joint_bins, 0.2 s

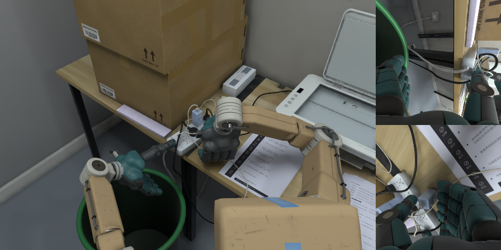R joints 31 73 127 -113 110 80, 500 -415 787, 31 -19 -93, -71 60 -36, 49, tips 0 -68 180, 43 7 181, 14 7 181, -14 7 181, -43 7 181. L joints 79 -9 30 64 -79 101, 635 -277 710, -19 -84 -51, -11 -50 86, 156, tips 0 99 179, 43 -93 183, 14 -93 183, -14 -93 183, -43 -93 183. Torso joints 240. Camera 67 213 1632, 47 -54 -69, -76 -65 -1

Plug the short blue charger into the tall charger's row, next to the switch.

127 129 128 129 127 128 80 128 128 128 128 128 128 128 128 128 128 128 128 128 128 128 128 128 128 128 128 128 248 128 127 129 128 128 128 128 128 128 128 128 128 128 128 128 128
